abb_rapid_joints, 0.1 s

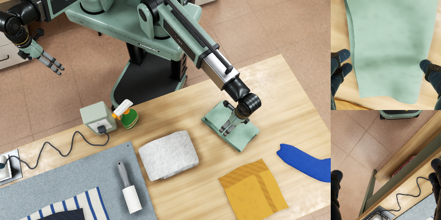R joints 0 113 3 0 -113 -90, 440 -169 1136, 0 0 -100, 0 100 0, 126, tips 0 -75 146, 12 74 147, -12 74 147. L joints 61 87 102 0 -87 -84, 299 626 942, 0 -1 -100, -92 39 0, 103, tips 0 60 146, 12 -60 147, -12 -59 147. Torso joints 707. Camera 700 507 2008, -30 -16 -94, -41 91 -2
T_ROB_R: MoveAbsJ [0.0,112.8,3.5,0.0,-112.8,-90.0], vmax, fine, tool0;
T_ROB_R: g_MoveTo 126.1;
T_ROB_R: Set_thumb [0.0,-74.9,145.6];
T_ROB_R: Set_index [11.5,73.6,146.7];
T_ROB_R: Set_middle [-11.5,73.6,146.7];
T_ROB_L: MoveAbsJ [61.4,86.7,102.1,0.2,-87.2,-84.2], vmax, fine, tool0;
T_ROB_L: g_MoveTo 102.7;
T_ROB_L: Set_thumb [0.0,60.3,145.9];
T_ROB_L: Set_index [11.5,-59.7,146.7];
T_ROB_L: Set_middle [-11.5,-59.3,147.0];
Set_torso [706.8];

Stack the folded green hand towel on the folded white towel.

T_ROB_L: MoveAbsJ [61.4,86.8,106.7,0.1,-87.1,-84.3], vmax, fine, tool0;
T_ROB_L: g_MoveTo 102.4;
T_ROB_L: Set_thumb [0.0,60.1,145.8];
T_ROB_L: Set_index [11.5,-59.0,146.4];
T_ROB_L: Set_middle [-11.5,-59.6,147.3];
